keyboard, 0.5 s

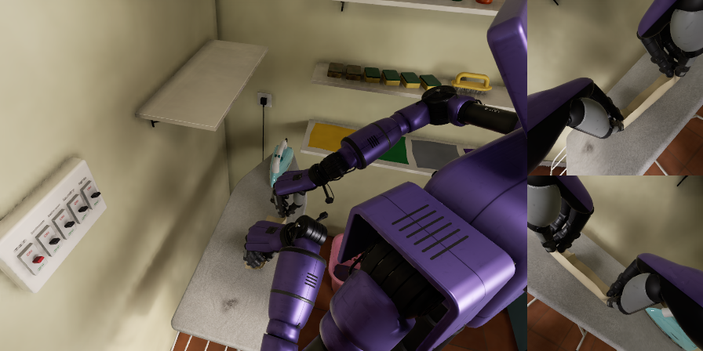R 116 1121 957, -5 100 2, -97 -6 22, 0, tips 25 70 218, 37 92 221, 7 90 219, -22 88 213, -48 91 191. L 27 1121 737, -5 100 2, 85 5 -52, 0, tips 26 -70 218, 37 -93 221, 7 -88 219, -22 -88 213, -49 -92 191. Camera 2089, 1 69 73, 100 -2 0

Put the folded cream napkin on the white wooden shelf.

R> d5 f9 s2 L> d4 f8 s1
